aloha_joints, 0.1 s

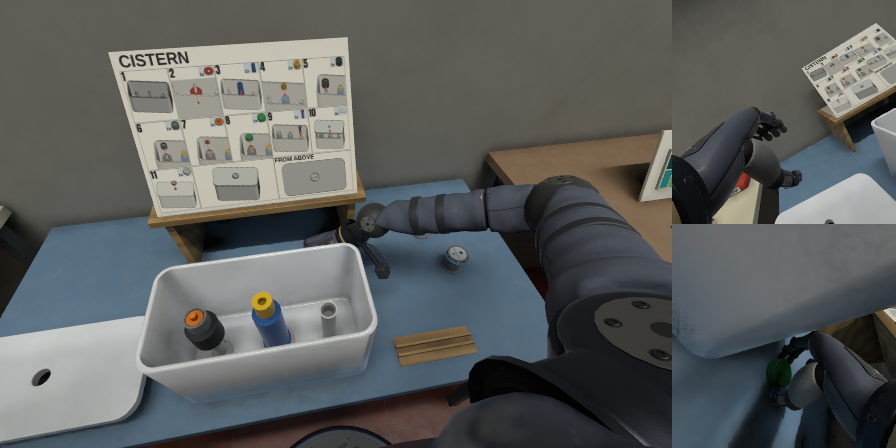R joints 57 52 -92 93 100 -25 -74, 512 -171 16, 34 5 -94, 2 100 5, 47, tips 14 16 124, 24 78 126, 7 77 125, -10 40 66, -22 40 59. L joints -51 62 65 125 -70 39 161, 429 381 364, 47 -36 -81, -77 28 -57, 65, tips 15 -6 124, 21 -86 126, 4 -87 126, -13 -87 122, -27 -87 110. Torso joints 700. Base. Head -26 49. Camera 120 -34 668, 59 -28 -76, -44 -90 0
[-0.898, 1.087, 1.132, 2.184, -1.225, 0.688, 2.801, 0.68, 0.015, -0.006, 0.124, 0.021, -0.086, 0.126, 0.004, -0.087, 0.126, -0.013, -0.087, 0.122, -0.027, -0.087, 0.110, 1.003, 0.905, -1.608, 1.617, 1.745, -0.439, -1.290, 0.49, 0.014, 0.016, 0.124, 0.024, 0.078, 0.126, 0.007, 0.077, 0.125, -0.010, 0.040, 0.066, -0.022, 0.040, 0.059, 0.700, 0.000, 0.000, 0.000, -0.452, 0.861]

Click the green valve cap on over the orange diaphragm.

[-0.898, 1.088, 1.132, 2.184, -1.225, 0.687, 2.802, 0.68, 0.015, -0.006, 0.124, 0.021, -0.086, 0.126, 0.004, -0.087, 0.126, -0.013, -0.087, 0.122, -0.027, -0.089, 0.109, 1.002, 0.904, -1.607, 1.615, 1.748, -0.439, -1.294, 0.41, 0.015, 0.019, 0.124, 0.024, 0.075, 0.126, 0.007, 0.075, 0.125, -0.010, 0.040, 0.066, -0.021, 0.040, 0.059, 0.700, 0.000, 0.000, 0.000, -0.449, 0.861]
